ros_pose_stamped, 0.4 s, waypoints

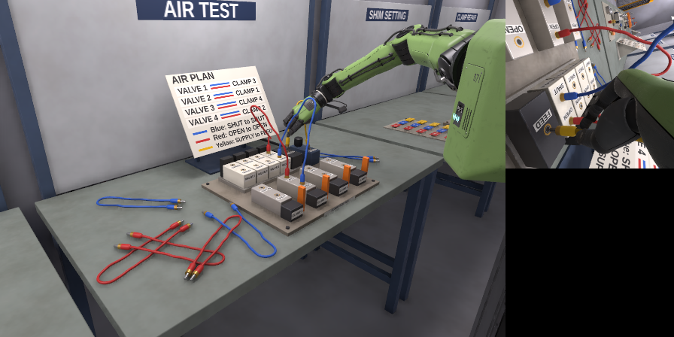R 465 -575 997, 58 -19 -79, 37 93 5, 0, tips 19 39 124, 21 57 126, 6 32 90, -10 39 107. Base. Camera 358 613 1361, 18 -90 -39, -98 -20 0
pose: {position: {x: 0.4646, y: -0.5755, z: 0.9969}, orientation: {x: 0.188, y: 0.927, z: -0.038, w: 0.321}}
gripper: {position: 0.0000}
thumb: {thumb_x: 0.0193, thumb_y: 0.0394, thumb_z: 0.1244}
index: {index_x: 0.0209, index_y: 0.0570, index_z: 0.1259}
middle: {middle_x: 0.0056, middle_y: 0.0323, middle_z: 0.0897}
ring: {ring_x: -0.0103, ring_y: 0.0389, ring_z: 0.1067}
base: {forward: 0.0000, left: 0.0000, turn_left: 0.000}

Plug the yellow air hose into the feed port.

pose: {position: {x: 0.4647, y: -0.5758, z: 0.9968}, orientation: {x: 0.188, y: 0.928, z: -0.037, w: 0.321}}
thumb: {thumb_x: 0.0199, thumb_y: 0.0410, thumb_z: 0.1236}
index: {index_x: 0.0207, index_y: 0.0543, index_z: 0.1250}
middle: {middle_x: 0.0056, middle_y: 0.0332, middle_z: 0.0913}
ring: {ring_x: -0.0102, ring_y: 0.0372, ring_z: 0.1050}
